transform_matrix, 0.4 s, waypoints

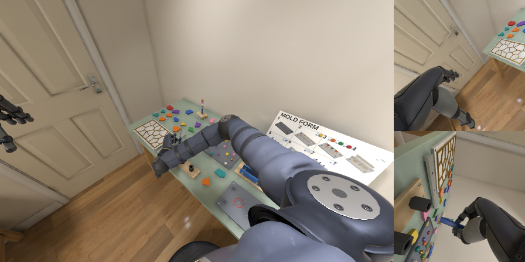R 596 -211 116, 25 -88 -41, 97 21 14, 1, tips 15 35 124, 16 57 125, 6 45 63, -10 42 56, -22 42 51. L 549 217 439, 0 0 -100, -100 0 0, 96, tips 15 12 123, 21 -106 124, 4 -106 125, -13 -107 122, -28 -104 102. Base. Head -31 44. Camera 121 -42 663, 62 -37 -69, -51 -86 0
right matrix: 0.034 0.969 0.246 0.596 0.431 0.208 -0.878 -0.211 -0.902 0.136 -0.411 0.116; gripper: 0.001; thumb: 0.015 0.035 0.124; index: 0.016 0.057 0.125; middle: 0.006 0.045 0.063; ring: -0.010 0.042 0.056; little: -0.022 0.042 0.051
left matrix: 0.001 -1.000 -0.002 0.549 -1.000 -0.001 0.000 0.217 0.000 0.002 -1.000 0.439; gripper: 0.096; thumb: 0.015 0.012 0.123; index: 0.021 -0.106 0.124; middle: 0.004 -0.106 0.125; ring: -0.013 -0.107 0.122; little: -0.028 -0.104 0.102
base: 0.000 0.000 0.000
head: -0.538 0.759

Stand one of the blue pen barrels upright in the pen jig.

right matrix: -0.087 0.960 0.267 0.593 0.293 0.281 -0.914 -0.166 -0.952 -0.001 -0.306 0.111; gripper: 0.000; thumb: 0.016 0.048 0.119; index: 0.018 0.045 0.121; ring: -0.011 0.042 0.056; little: -0.021 0.041 0.051
left matrix: 0.001 -1.000 -0.001 0.549 -1.000 -0.001 0.000 0.216 0.000 0.001 -1.000 0.439
head: -0.535 0.760
